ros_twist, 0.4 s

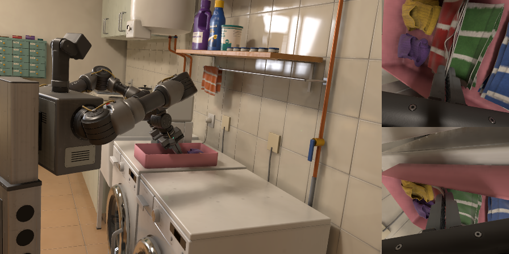R 628 -68 919, 60 -1 -80, -76 30 -58, 4. L 679 51 919, 46 -37 -81, -76 30 -58, 4. Base. Camera -591 -1349 1375, 70 69 -18, 71 -70 8

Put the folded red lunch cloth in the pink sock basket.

right_twist: {linear: {x: -0.024, y: 0.012, z: -0.030}, angular: {x: 0.08, y: 0.21, z: 0.00}}
right_gripper: {position: 0.000}
left_twist: {linear: {x: -0.024, y: 0.013, z: -0.029}, angular: {x: 0.08, y: 0.20, z: 0.00}}
left_gripper: {position: 0.000}
cmd_vel: {linear: {x: 0.000, y: 0.000}, angular: {z: 0.000}}
